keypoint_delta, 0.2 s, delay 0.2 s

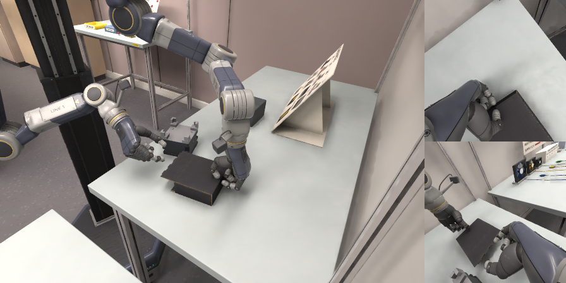R -137 450 572, 80 58 13, 5 16 -99, 28, tips 15 17 125, 15 76 125, 6 43 74, -10 40 66, -21 39 60. L 32 491 496, -53 82 22, -75 -58 32, 3, tips 17 -33 106, 18 -60 108, 6 -43 74, -10 -40 66, -21 -38 59. Base. Camera 527, 2 58 81, 100 -3 0

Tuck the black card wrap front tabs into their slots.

R537502488477519513480522523t500499500i500500500m500500500r500500500l500500500 L499506500504503500497497503t501498501i500500500m500500500r500499499l500500500 B500500500
